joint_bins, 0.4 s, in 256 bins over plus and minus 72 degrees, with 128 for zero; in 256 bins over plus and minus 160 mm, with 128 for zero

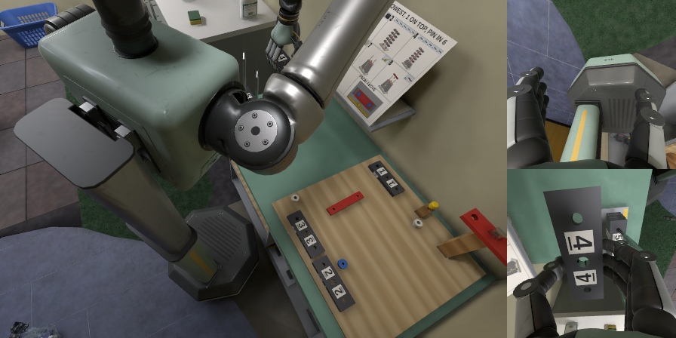R joints 117 9 -114 89 -71 27 19, 540 -33 1157, 0 0 -100, -86 51 0, 49, tips 0 -46 145, 23 21 147, 0 21 147, -23 22 147. L joints -1 25 -106 23 0 10 -90, -22 363 470, -17 -12 -98, 96 -25 -13, 126, tips 0 76 145, 23 -74 147, 0 -74 147, -23 -74 147. Torso joints 858. Base. Camera -148 -370 1701, 43 28 -86, 57 -82 2

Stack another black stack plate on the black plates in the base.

133 108 127 114 131 139 134 68 128 128 128 128 128 128 128 128 128 128 128 128 129 130 128 133 128 125 128 255 128 128 128 128 128 128 128 128 128 128 128 128 127 128 128 128
